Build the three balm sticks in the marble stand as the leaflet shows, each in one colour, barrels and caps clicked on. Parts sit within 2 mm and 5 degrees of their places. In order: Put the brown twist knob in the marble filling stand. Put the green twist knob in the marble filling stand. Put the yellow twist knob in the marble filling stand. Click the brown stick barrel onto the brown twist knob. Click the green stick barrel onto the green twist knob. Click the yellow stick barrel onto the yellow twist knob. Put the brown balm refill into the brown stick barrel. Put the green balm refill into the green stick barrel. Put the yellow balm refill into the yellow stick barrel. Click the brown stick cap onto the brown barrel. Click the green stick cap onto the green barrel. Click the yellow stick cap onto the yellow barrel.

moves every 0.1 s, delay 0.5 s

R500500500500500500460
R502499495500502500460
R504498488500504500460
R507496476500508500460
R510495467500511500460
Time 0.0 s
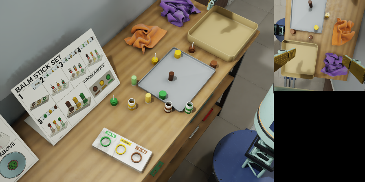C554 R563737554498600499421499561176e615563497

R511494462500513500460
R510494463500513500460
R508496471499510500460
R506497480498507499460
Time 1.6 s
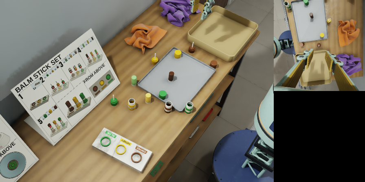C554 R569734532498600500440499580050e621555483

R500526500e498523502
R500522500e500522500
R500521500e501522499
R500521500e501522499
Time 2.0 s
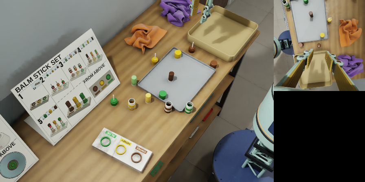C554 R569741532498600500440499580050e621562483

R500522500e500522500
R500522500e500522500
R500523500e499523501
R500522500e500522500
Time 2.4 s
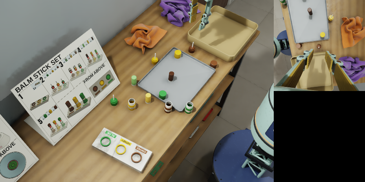C554 R569751532498600500440499580050e620571483

R500521500e500521500
R500520500e501521499
R500520500e501521499
R500519500e501521499
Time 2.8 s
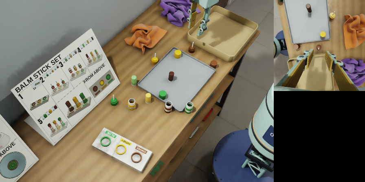C554 R569761532498600500440499580050e620581484

R500516500e503519497
R500510500e503513497
hold
hold
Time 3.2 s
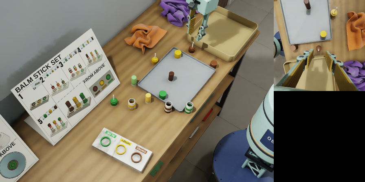C554 R569769532498600500440499580050e620589483

hold
hold
R500514498
R500527496
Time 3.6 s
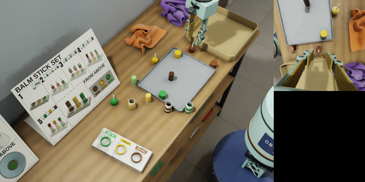C554 R569774532498600500440498580050e621595482

R500533496
R500526497
R500520498
R500517500
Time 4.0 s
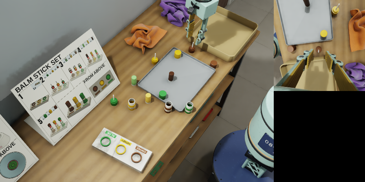C554 R569775532498600500440499580050e620595483

R500511500
R500507500
hold
hold
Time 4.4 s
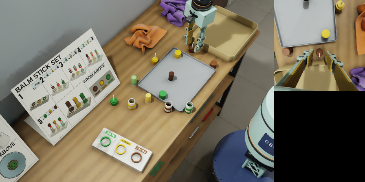C554 R569787530498600500440499580050e613600489

hold
R500500500500500500460
R500500501500500500460
R500500500500500500460
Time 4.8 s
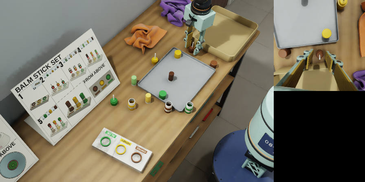C554 R569790530498600500440499580050e611602491

hold
R500500500500500500462
hold
hold
hold
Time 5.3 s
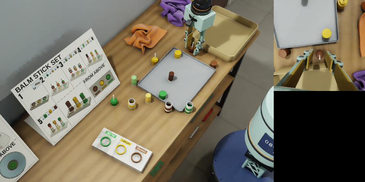C554 R569790531498600500440499580045e611602491

R500489500
R499477499
R498462495500501500500
R495457490500502499500
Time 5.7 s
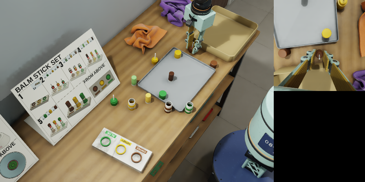C554 R569790531498600500440499580031e611602491

R490460476499505499500
R482468463499508499500
R477480454499510499500
R476488449499511500500
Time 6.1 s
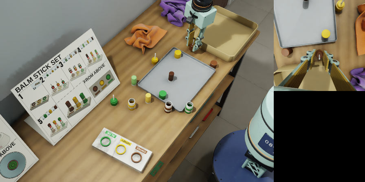C554 R569782530497600501440498580031e617597486

R475495447498511501500
R476497446497511501500
R476497447497511501500
R476498447497512501500
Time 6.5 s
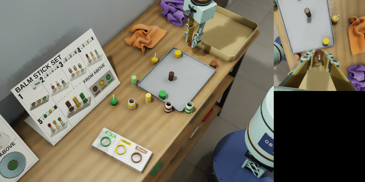C554 R563768517499600502449498586031e622591471

R476498446497512501500
R476499446497511501500
R476498446497511501500
R476498446497511501500
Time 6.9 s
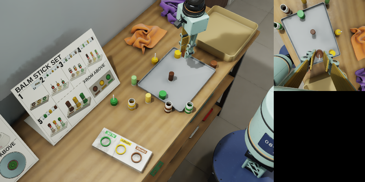C554 R553765496499600503463497593031e619589460

R476498446497511501500
R476498447497511501500
R476498446497512501500
R475498446497512501500
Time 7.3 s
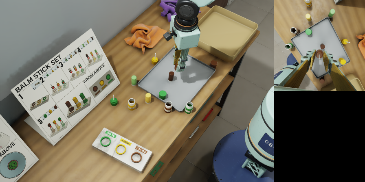C554 R543764474499600504479496598031e616589450

R474497446497511501500
R475498447497511501500
R476498447497511501500
R475498447497512501500
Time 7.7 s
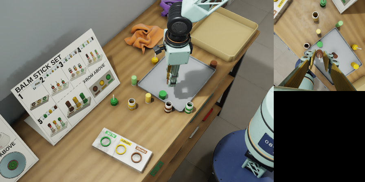C554 R533763453499600504495496600031e611590441

R475498446498512501500
R474499446498511501500
R475499446498511501500
R475499447497511501500
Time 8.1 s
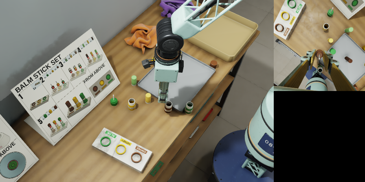C554 R523762431499600503511497599031e606592431

R475502446497512501500
R475506447498512501500
R476515450498511501500
R479524456498509501500
